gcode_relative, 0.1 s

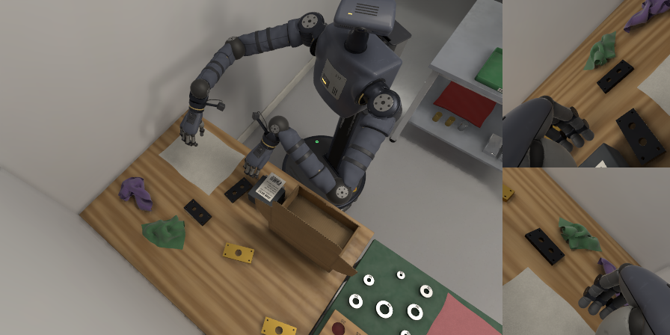R 666 -132 204, 0 0 -100, 85 52 0, 35, tips 15 22 124, 21 72 126, 4 72 125, -12 73 122, -28 75 110. L 527 99 204, 0 0 -100, -98 -20 0, 35, tips 15 -22 124, 21 -72 126, 4 -72 125, -12 -73 122, -28 -75 110. Base. Camera 780 636 1386, -18 -41 -89, -87 49 -5

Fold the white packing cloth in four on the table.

T2 G91 G1 X0.0 Y0.0 Z0.0 A0.0 B0.0 C0.0 S35.0
M100 (base) 23.4 -0.3 -1.7
